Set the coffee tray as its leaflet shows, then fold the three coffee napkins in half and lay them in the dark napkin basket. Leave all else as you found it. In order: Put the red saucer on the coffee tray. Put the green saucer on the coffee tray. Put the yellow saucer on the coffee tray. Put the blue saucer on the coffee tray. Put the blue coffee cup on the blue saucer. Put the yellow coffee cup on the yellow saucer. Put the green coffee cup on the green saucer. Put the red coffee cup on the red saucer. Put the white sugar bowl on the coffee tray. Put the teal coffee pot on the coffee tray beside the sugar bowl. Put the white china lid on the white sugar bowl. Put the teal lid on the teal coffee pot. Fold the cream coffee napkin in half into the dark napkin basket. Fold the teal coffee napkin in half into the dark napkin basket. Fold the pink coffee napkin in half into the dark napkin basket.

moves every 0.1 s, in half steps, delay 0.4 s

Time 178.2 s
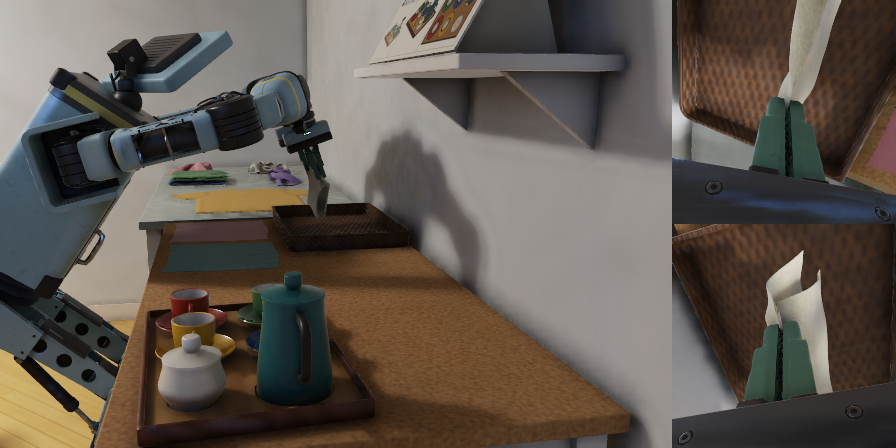C512 R495551657533594506408534482002e452513582 L487551704534594507408535482002e417515756

R561510533505500485500e501506536 L561512531501500485500
R557510532505500485500 L559510530501500485500
R545506524504500487500 L545508522502500487500
R534506516502500491500 L532506516502500489500
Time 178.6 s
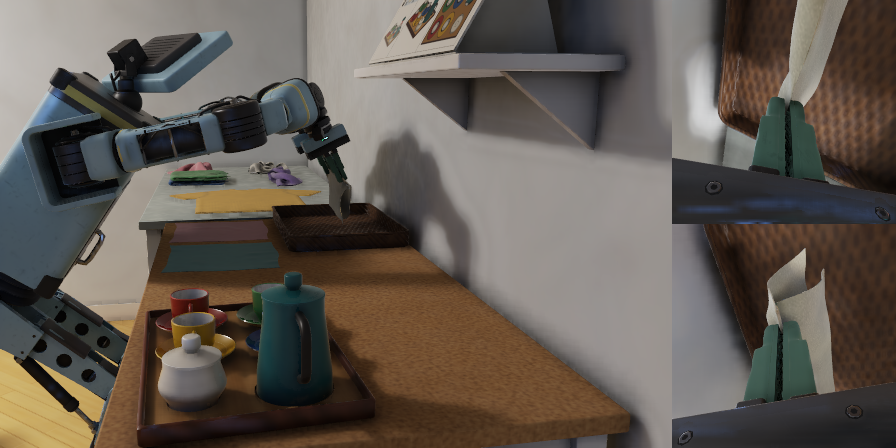C512 R509554664544590508412545482002e453516590 L500554711544590509412544483002e418517755

R518502507501500496500 L516498509
hold
R500500500500500498500
hold
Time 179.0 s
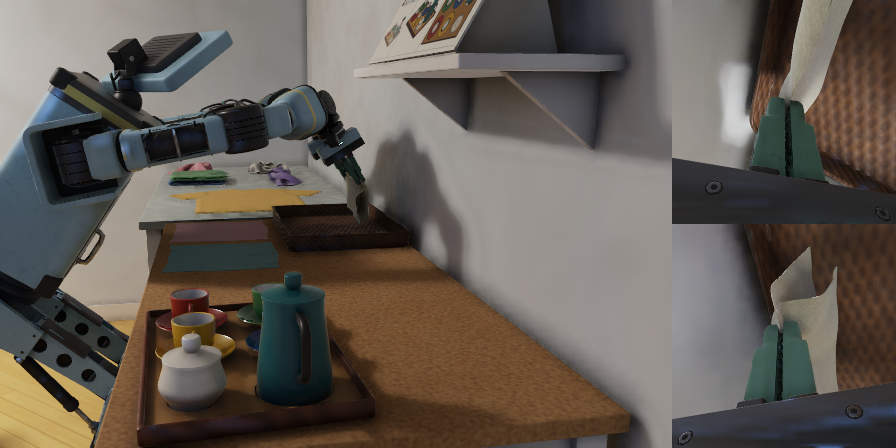C512 R519555669551585510416552484002e452517597 L511556716551585510416552484002e419519754

hold
hold
hold
hold
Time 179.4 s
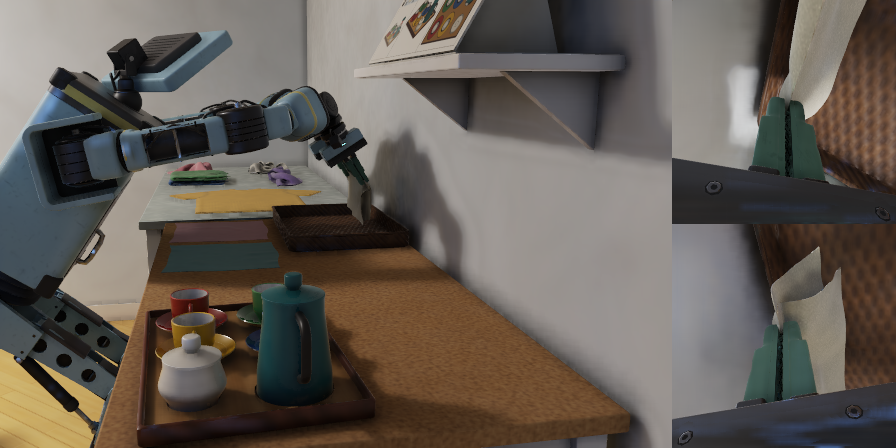C512 R520555669552585510417553484002e452517597 L511556716552585510417553484002e419519754

hold
hold
hold
hold
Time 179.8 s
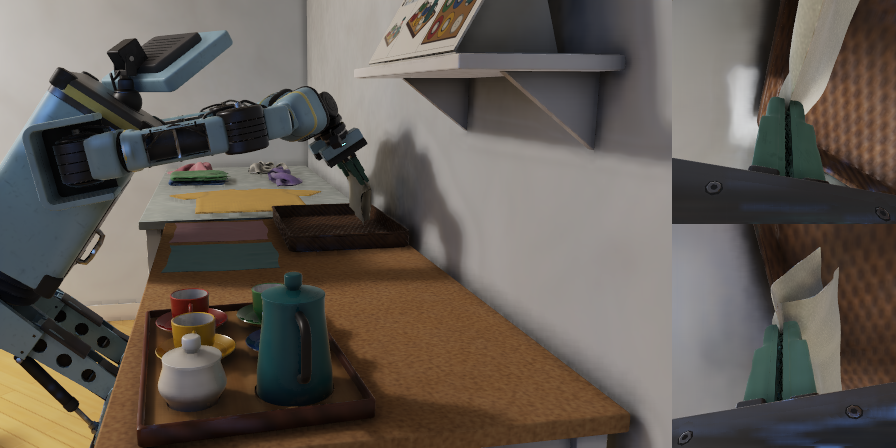C512 R520555669552585510417553484002e452517597 L511556716552585510417553484002e419519754

hold
hold
hold
hold
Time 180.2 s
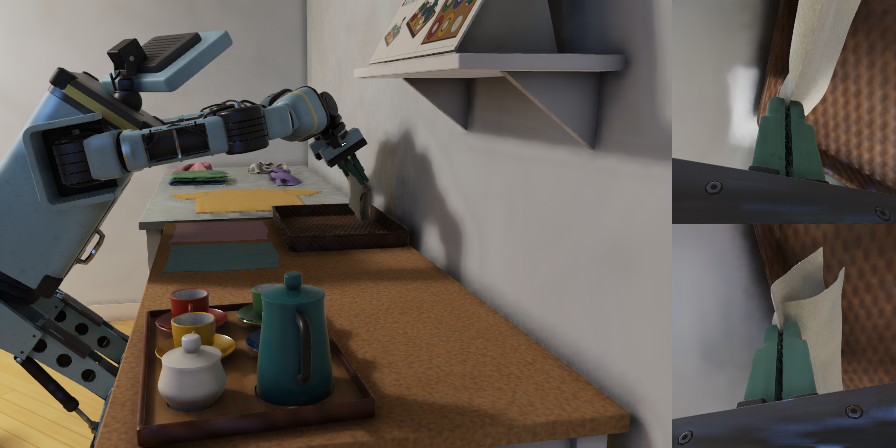C512 R520555669552585510417553484002e452517597 L511556716552585510417553484002e419519754

hold
R496514499 L496512499
R489528498 L491524498
R485530497 L485530499
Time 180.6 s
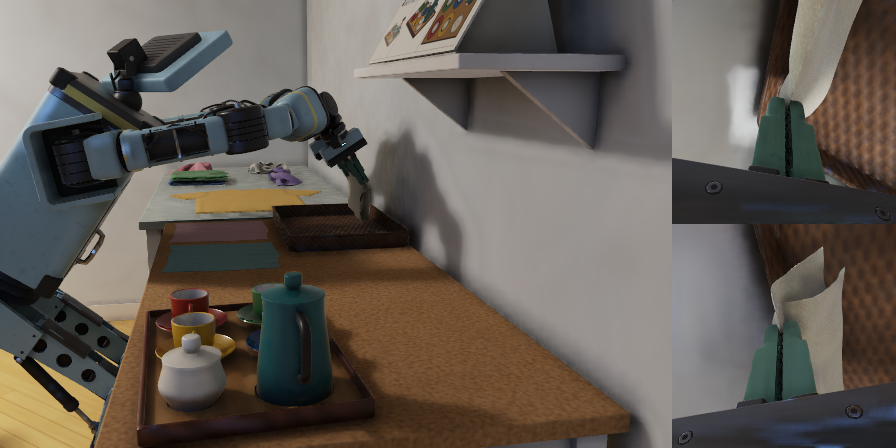C512 R520555669552585510417553484002e452517597 L511556716552585510417553484002e419519754

R481524496 L479526498
R475520495 L475520495
R472518493 L472518493
R472518493 L470516493
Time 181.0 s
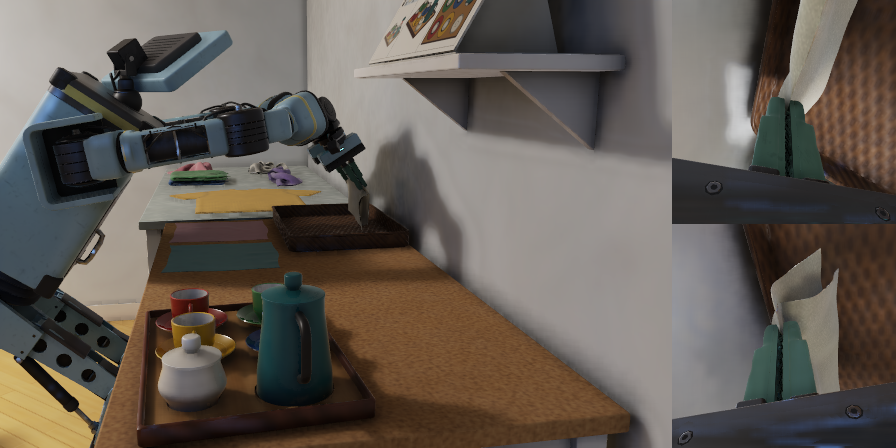C512 R518560669552585510417553484002e453519595 L509560716552585510417553484002e418521755

R471518495 L471516495
R470518493 L471516495
R472516493 L470516493
R472518493 L470518493
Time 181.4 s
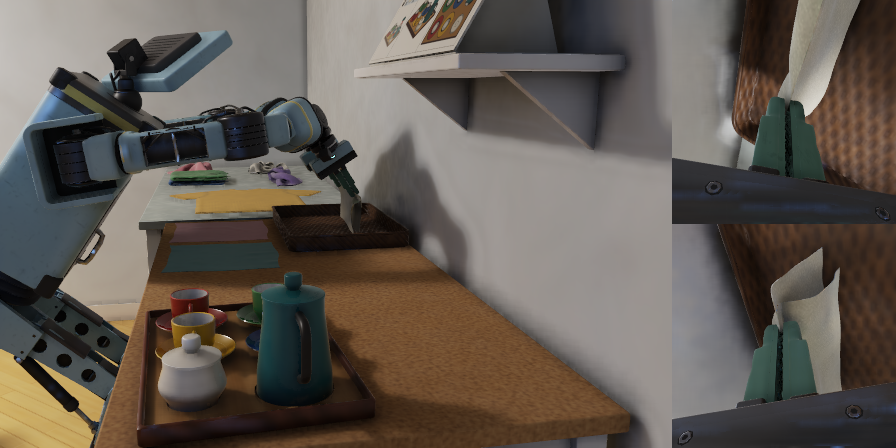C512 R512564667552585510417553484002e453521591 L503564715552585510417553484002e416523759

R472518493 L473520495
R473520495 L475522495
R473520495 L475522495
R472520493 L473522495e494502509
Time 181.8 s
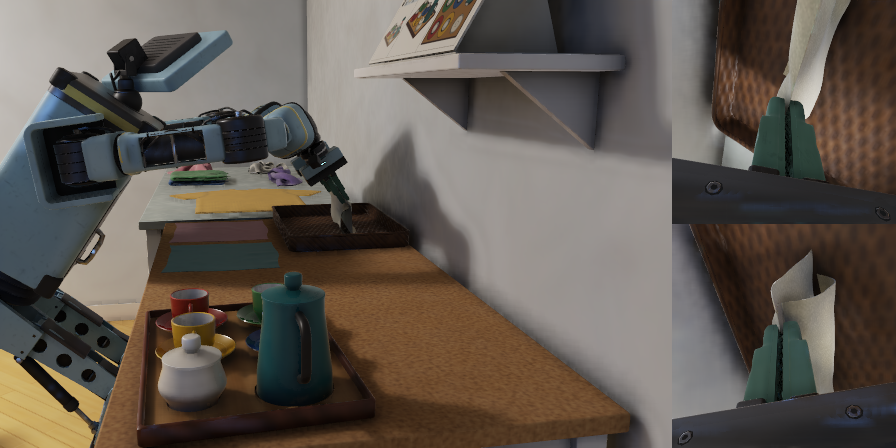C512 R506568666552585510417553484002e453522587 L497568713552585510417553484002e414525763

R475520495 L473520495
R475522497e500504490 L475518495
R475520497e499498496 L475520495
R477520496e499502494 L475522495
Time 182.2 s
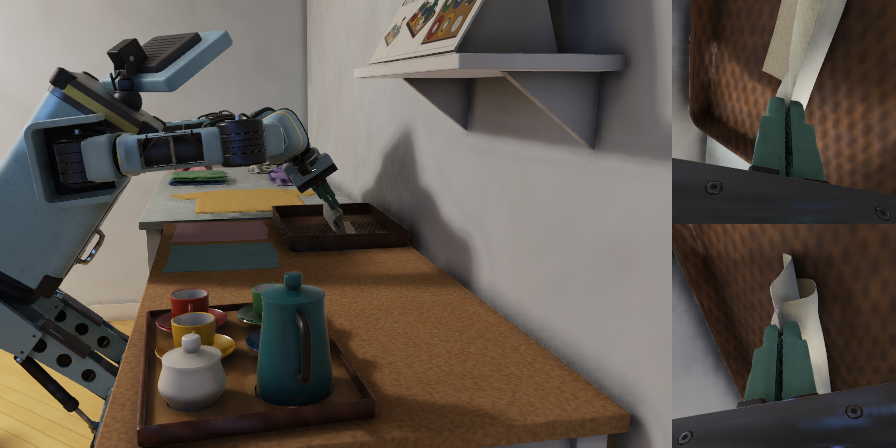C512 R500572665552585510417553484002e454524584 L491572712552585510417553484002e412527765

R479520496e500510490 L477518496
R478526494e501512494 L477526496
R479520496e500512492 L479522496
R479516498e500506498 L481518496
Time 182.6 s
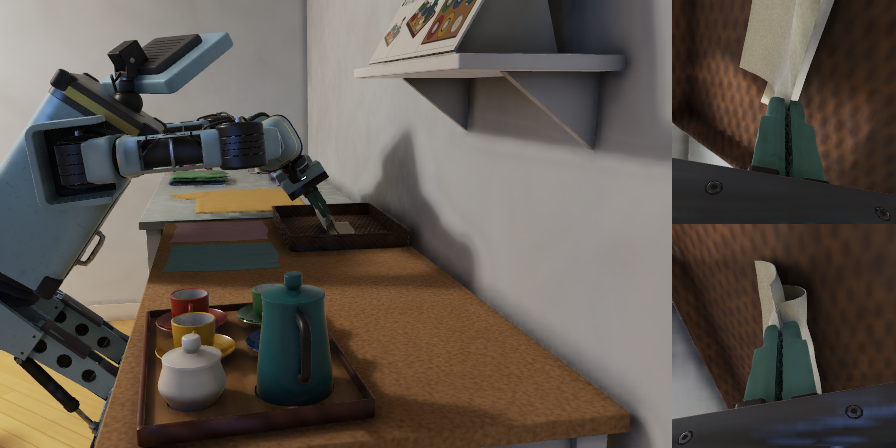C512 R494576664552585510417553484002e453524583 L486576711552585510417553484002e410527767

R479522496 L479520496
R479520496 L479516498
R479524496 L477522498
R481518496 L481520496
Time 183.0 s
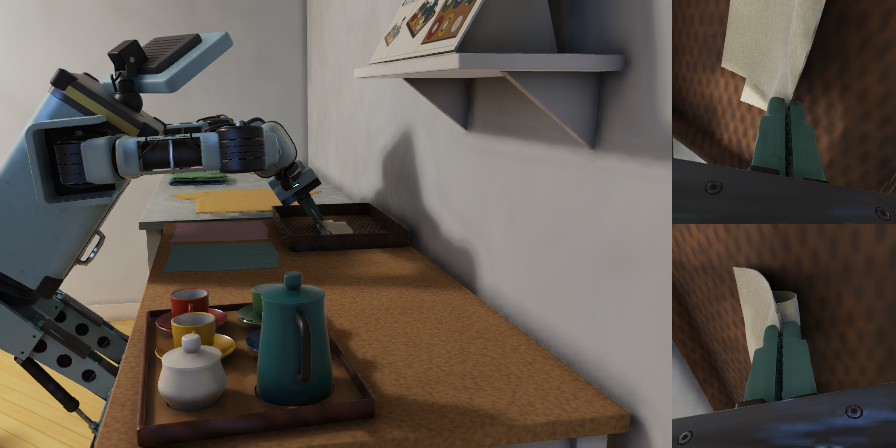C512 R490581663552585510417553484002e454527581 L481582710552585510417553484002e409530769

R483516495 L483518497
R491510498 L489510498
hold
hold
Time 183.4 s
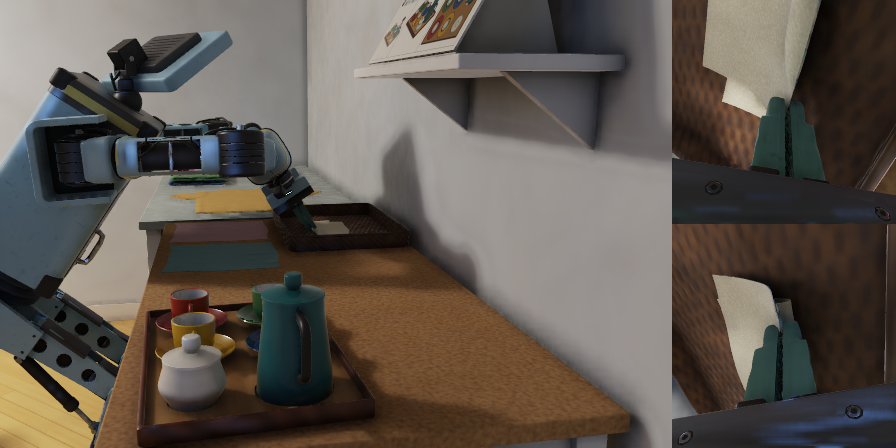C512 R485586662552585510417553484002e454529580 L476585710552585510417553484002e408532770

hold
R500500500500500500514 L500500500500500500514
R500500500500500500507 L500498500500500500507
hold
hold
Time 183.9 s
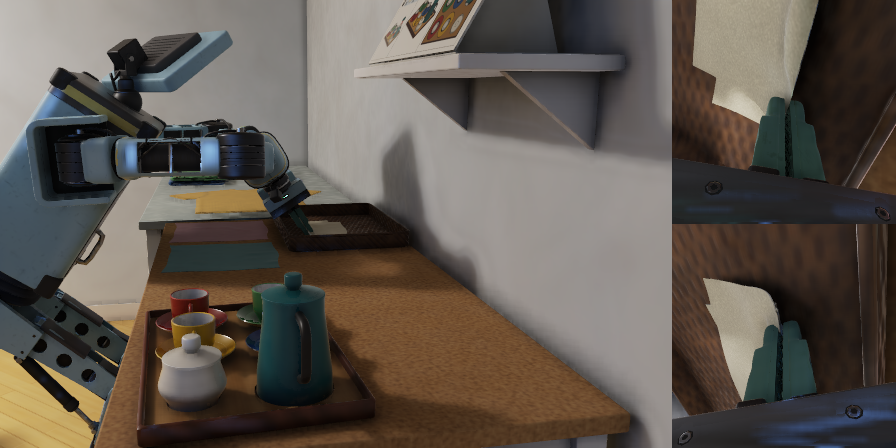C512 R484587662552585510417553484002e454530580 L475587709552585510417553484002e408533771

R500500500500500500497
hold
R500500500500500500506
hold
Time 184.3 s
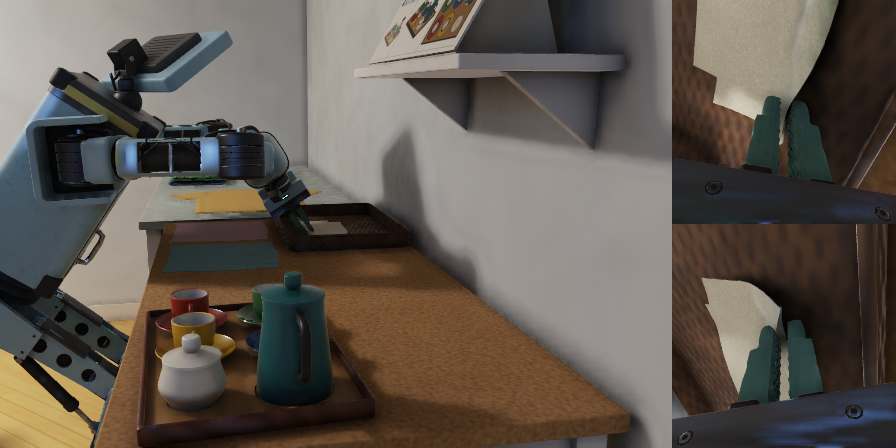C512 R484587662552585510417553484008e454530580 L475587709552585510417553484008e408533771

hold
hold
R500500500500500500508 L500500500500500500506
R500498500
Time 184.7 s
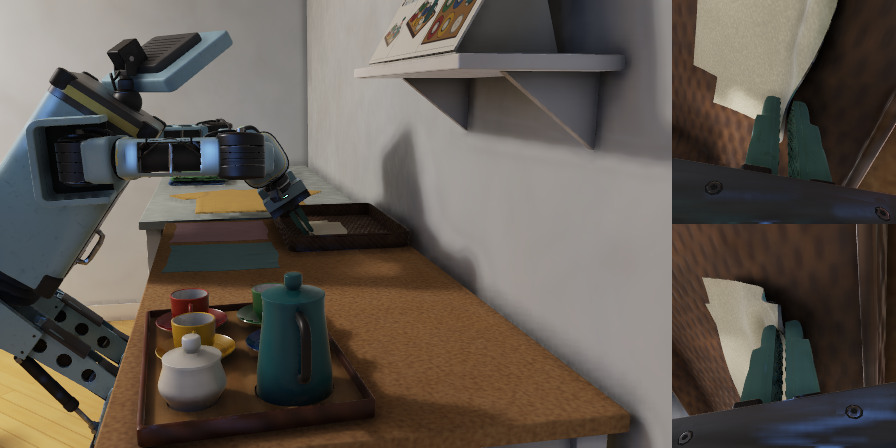C512 R484587662552585510417553484006e454530580 L475587709552585510417553484008e408533771

hold
hold
R498498500500500500504 L498498500500500500505
R496494499500500502500 L496494499500500502500
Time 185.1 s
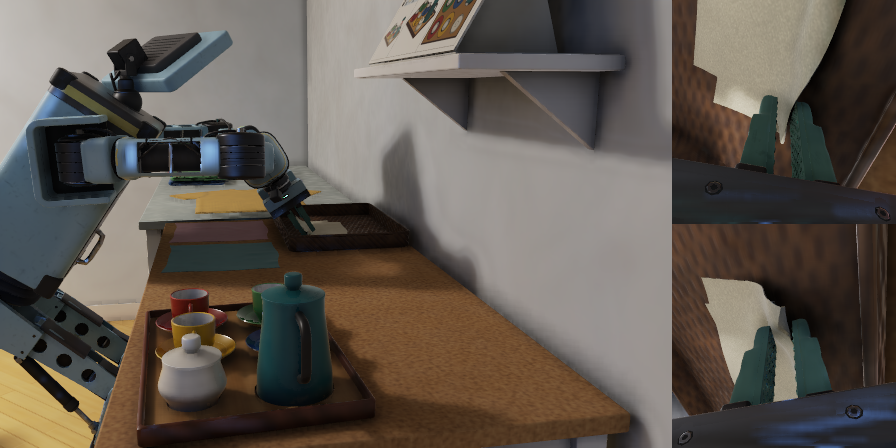C512 R484587662552585510417553484014e454530580 L475586709552585510417553484014e408533771

R494486499499500504500 L494486499499500504500
R494480499498500509500 L493480497498500509500
R498480500497500515500 L498480498497500515500
R504484499497500519500 L504484501497500519500
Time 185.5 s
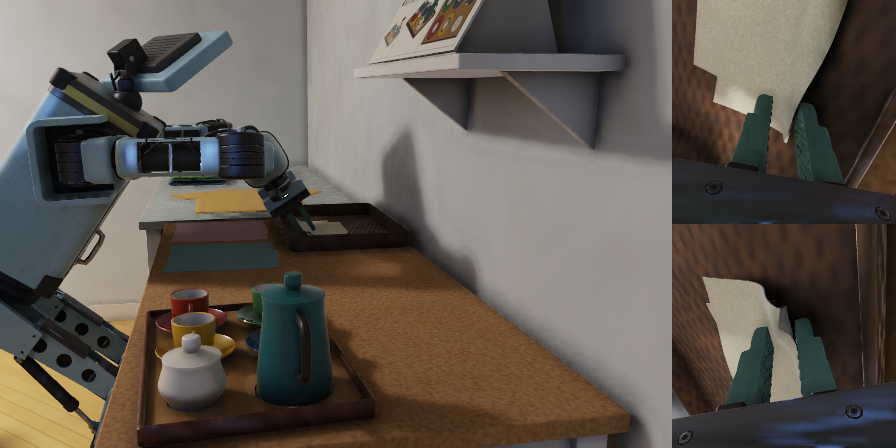C512 R484586662552585510416553484018e453529580 L474586709551585510416552484019e408532771

R508486500496500523504 L509486502496500523504
R511486502494500523500 L510486500494500523500
R511486502494500523500 L509486502494500523500
R511486502497500525497 L509488502496500523497
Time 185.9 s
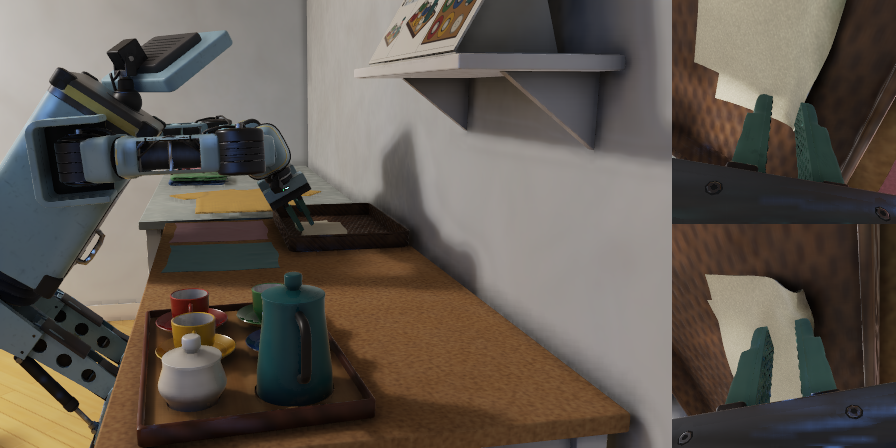C512 R483582662543590509412544483018e453527581 L474582709543590508412544483019e409530770

R511486502497500525500 L509486502496500523500
R508486500494500523500 L508486500495500525500
R506486501494500523500 L509486502495500525500
R508486500496500523500 L511484502496500523500
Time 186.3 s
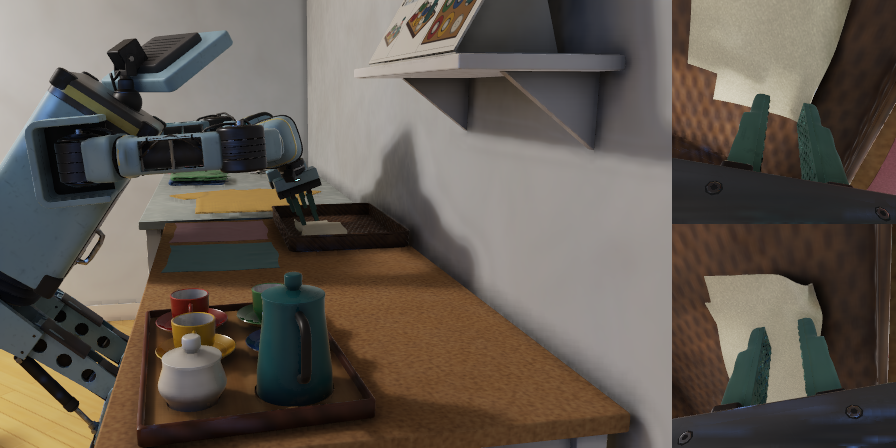C512 R485579662526596505405526482021e454526584 L476579710526596505405527482020e412528766

R508488500496500521500 L509486502496500519500
R506490501497500515500 L506490501497500515500
R502494502498500509500 L504494501498500511500
hold
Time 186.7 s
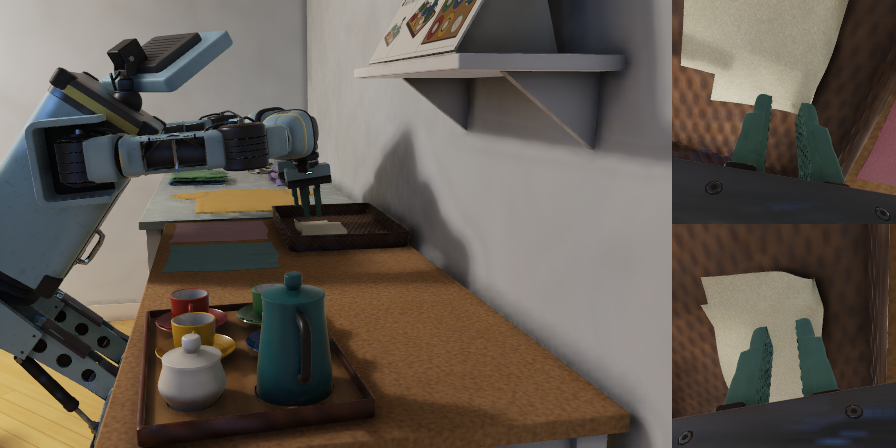C512 R487576662508600502402508481019e454525590 L478576710508600501402508481020e416527760

hold
hold
hold
R502500500
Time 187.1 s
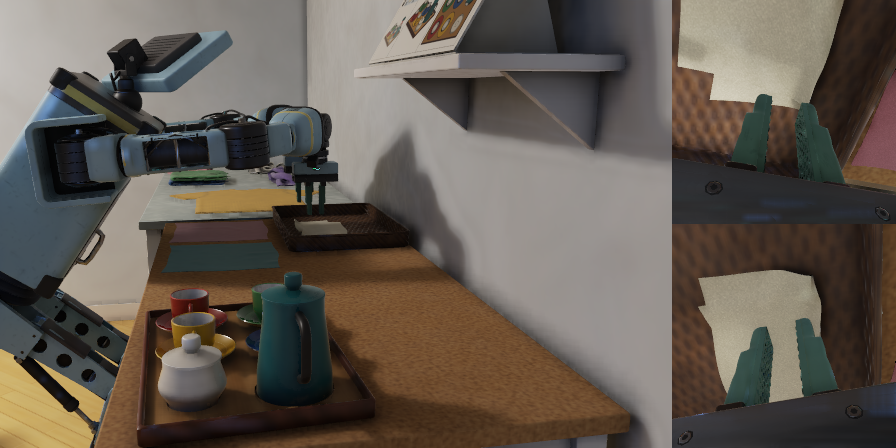C512 R488574663500600500402500481019e454525594 L479574710499600499402499481020e418526757

hold
R502500500
hold
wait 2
L511514496e506500491
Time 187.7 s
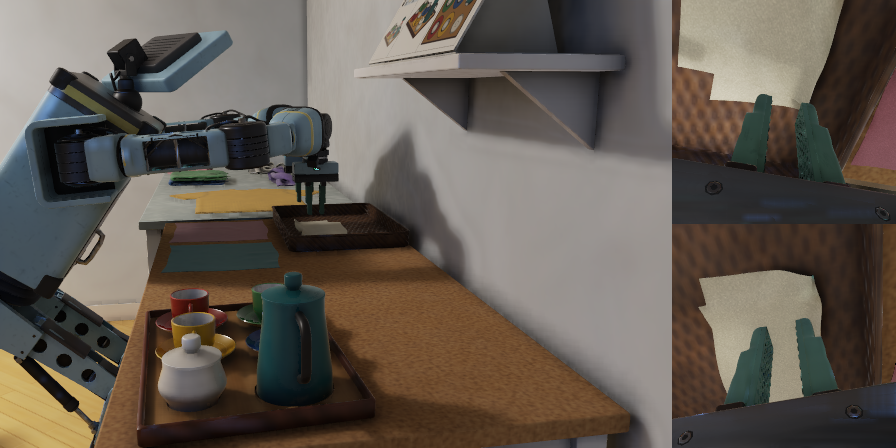C512 R488574662500600500402500481019e454525594 L479574710500600499402500481020e418526757

L521526492e514504479
L528534487
L534536485
L534542485
L532540486
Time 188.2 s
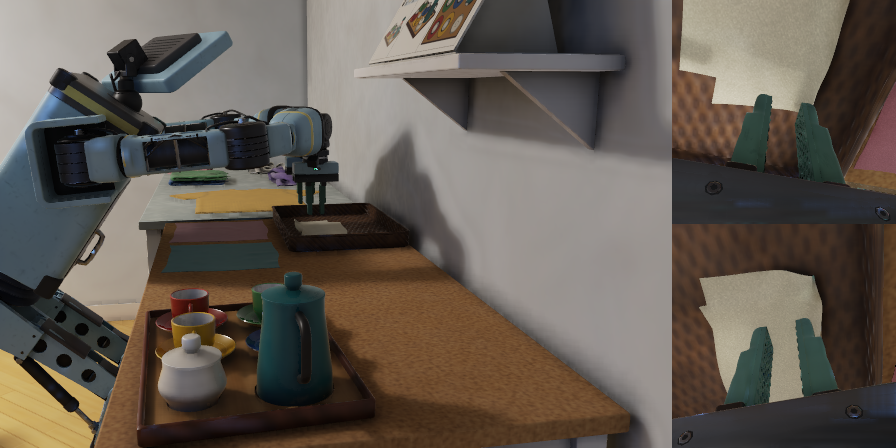C512 R488575662500600500402500481019e454525594 L481577709500600500402499481020e419527755

L520534490
L509524496
L502518500
L500514500
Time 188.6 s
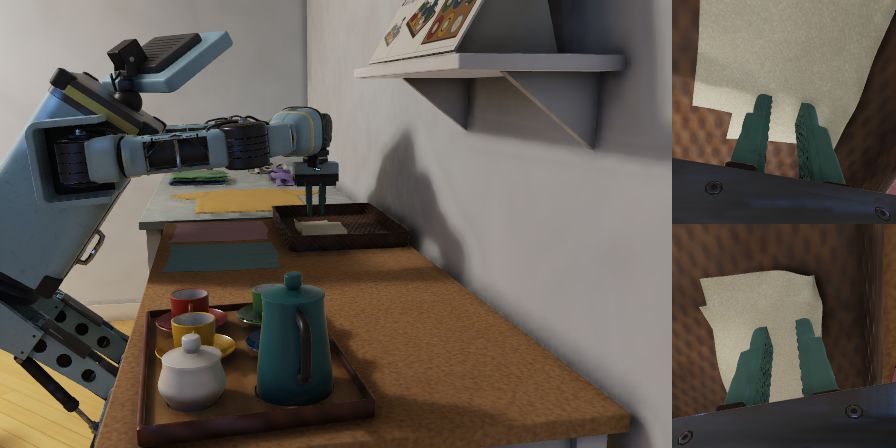C512 R488575662500600500402500481019e454525594 L488586706499600499402499481020e423531747

hold
L500502500
hold
hold
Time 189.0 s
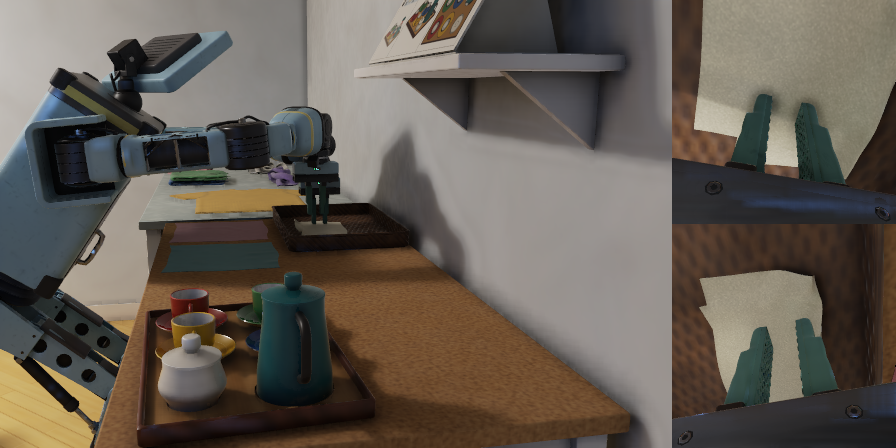C512 R488574662500600500402500481019e454525594 L490590706500600499402500481020e424534746

L500502500
L500504500
L498506502500498500500
L496506503500496500500
L494506503
L493506503500496502500
L493506503500496502500
L494506503500496500500
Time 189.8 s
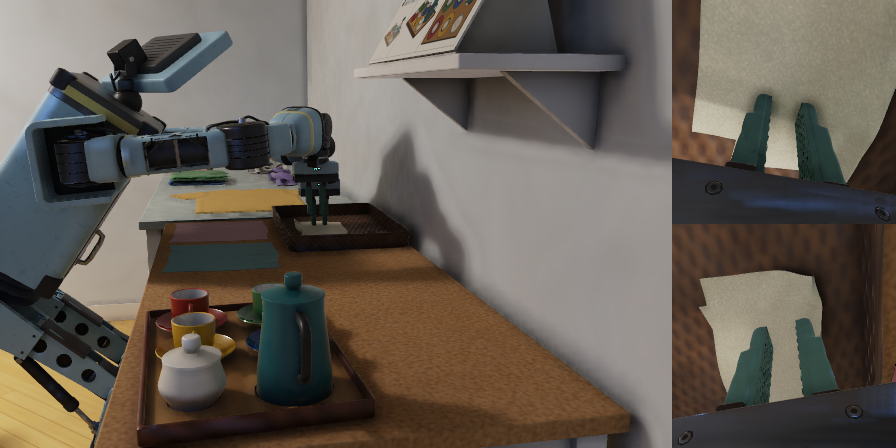C512 R488574662500600500402500481019e454525594 L489590706500600499402500481020e424534746

L494504503500496500500
L493504503500496502500
L493504503500496502500
L494504503
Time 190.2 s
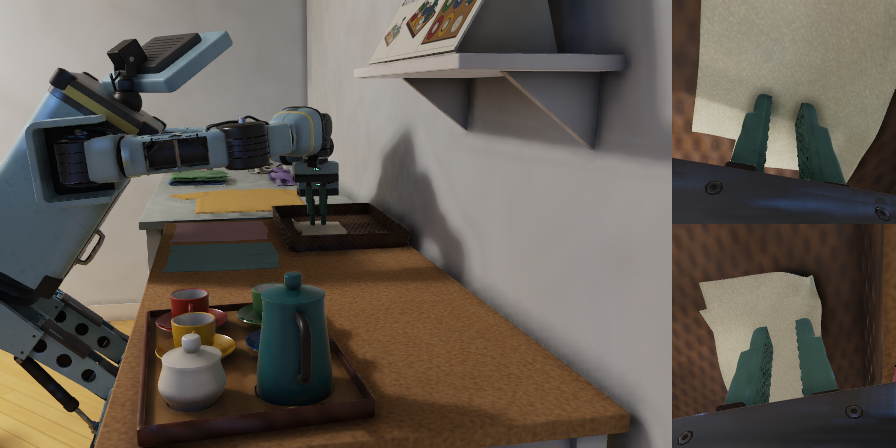C512 R488574662500600500402500481019e454525594 L488590706500600500403500477020e423534748

L496504503500498500500
hold
hold
hold
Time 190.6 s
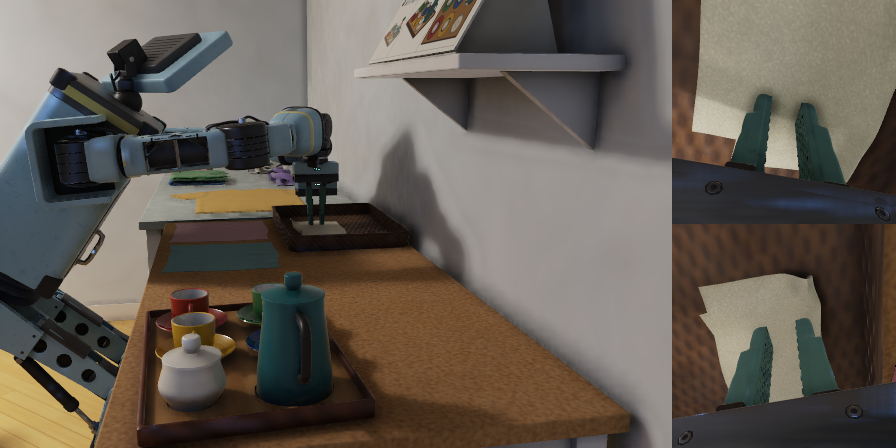C512 R488574662500600500402500481019e454525594 L487590707500600500403500475020e422534749

L498492500
L498482502500502502503
L503478507500508500500
L508484511500516500506
L509490515500524500500e500488500
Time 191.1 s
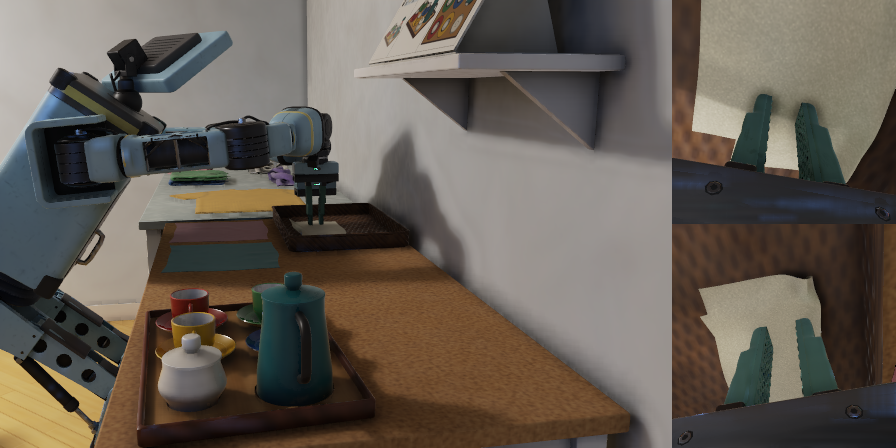C512 R488574662500600500402500481019e454525594 L487590707500600500403500474020e422534750

L509496517500528500504
L510498520500528500500
L510500520500530500504
L512500520500530500500
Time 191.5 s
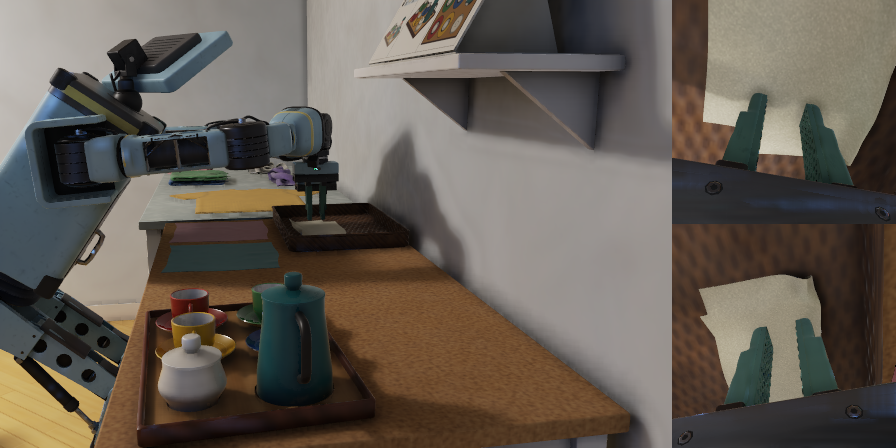C512 R488574662500600500402500481019e454525594 L488586709500600500402500483027e422532750

L512500520500530500504
L512498520500528500500
L510500520500528500504
L510500519500530500500
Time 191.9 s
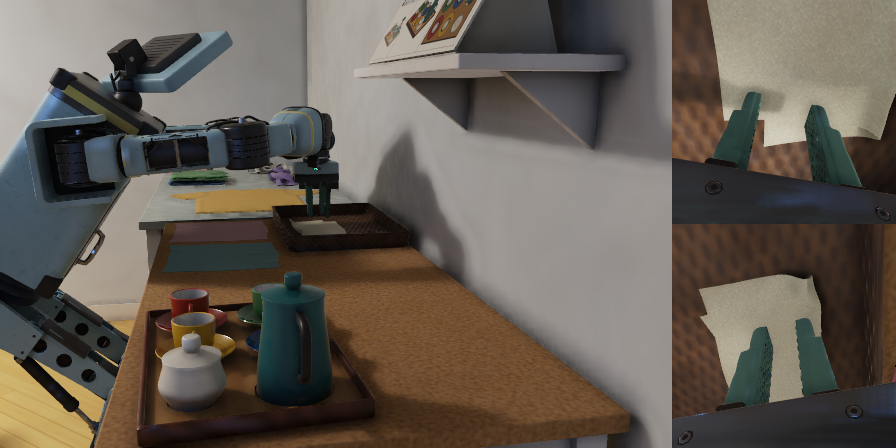C512 R488574662500600500402500481019e454525594 L490586713500600500400500505035e422532750

L510500519500530500503
L509498517500526500500
L507500515500522500500
L506500511500516500500
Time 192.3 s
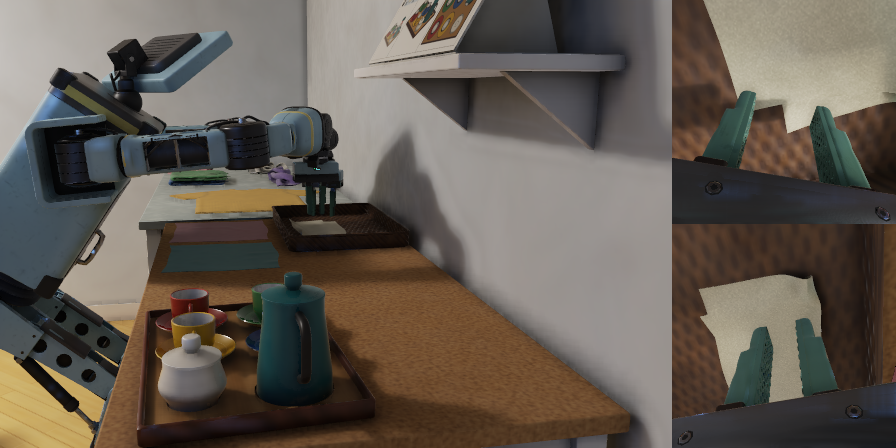C512 R488574662500600500402500481019e454525594 L492586717500600500404500527043e422532749

L505500507502512500500
L503500504
L500500502500502500505
hold
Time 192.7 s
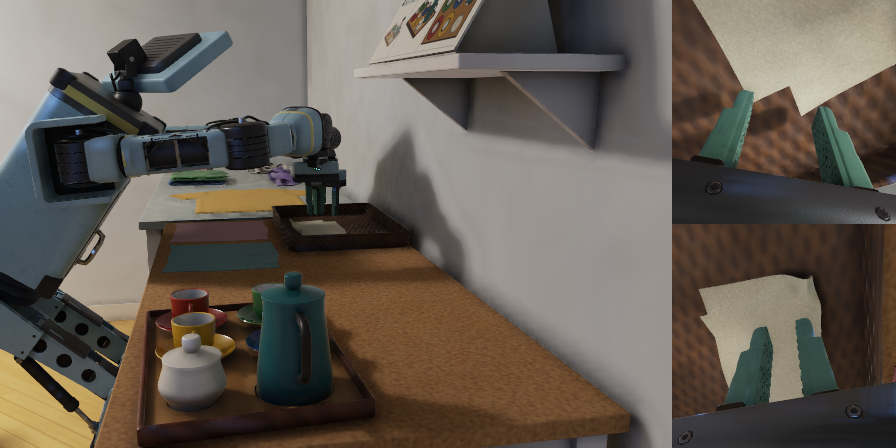C512 R488574662500600500402500481019e454525594 L494586721499600499410500544046e422532749

hold
L500500500500500500497
hold
hold
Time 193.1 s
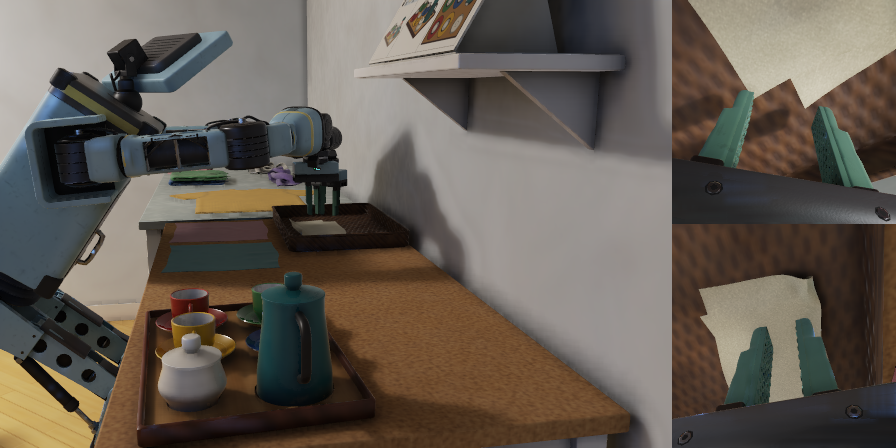C512 R488574662500600500402500481019e454525594 L495586721499600500412500548051e423532749

L498508498500498500500
L495516497500496500500
L496520499e499502504
L498516500
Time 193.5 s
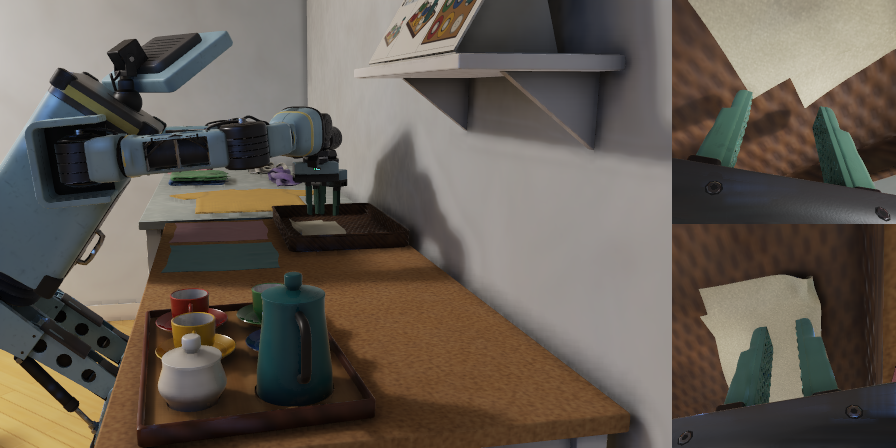C512 R488574662500600500402500481019e454525594 L495586721499600500412500548048e423532749

L500510500
L500510500
L500510500
L500508500
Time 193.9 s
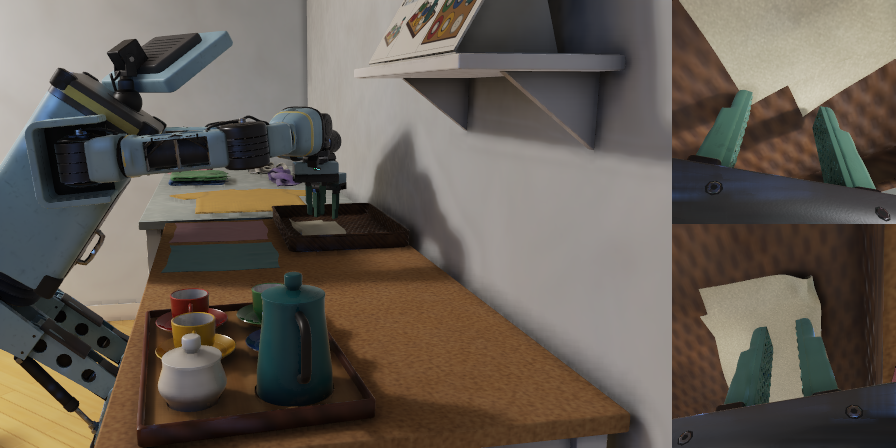C512 R488575662500600500402500481019e454525594 L494589721499600500411500546048e422533749

hold
hold
L500508500500500500496
L498508500500500500490
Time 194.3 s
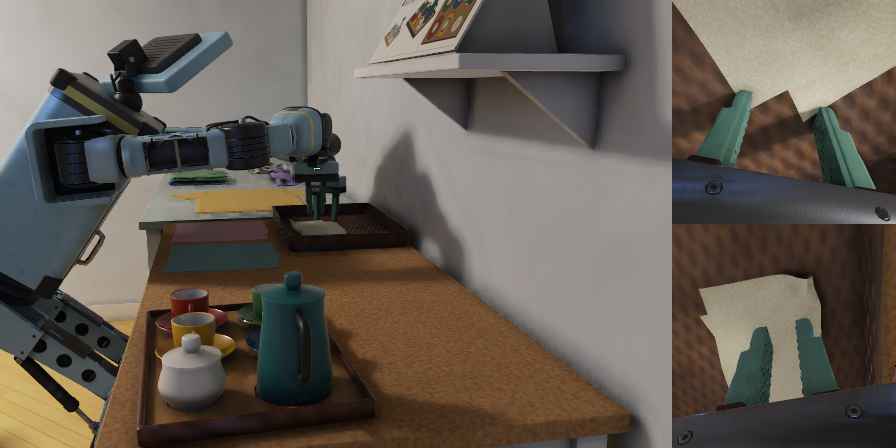C512 R488574662500600500402500481019e454525594 L494590721500600500411500546048e422534749

L496508503500500500496
L496508503500500500497
L494508503
L494508503500500500497
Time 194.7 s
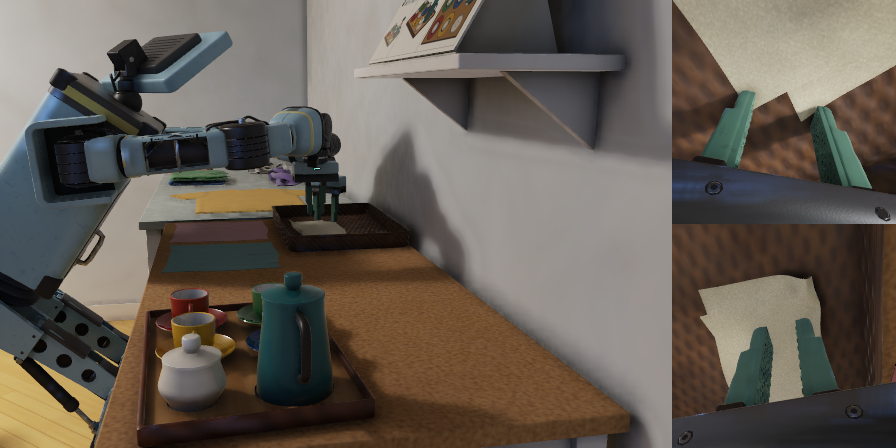C512 R488574662500600500402500481019e454525594 L494590721500600500411500546039e422534750

L494508503
L496508503500500500497
L494508503
L494508503500500502496
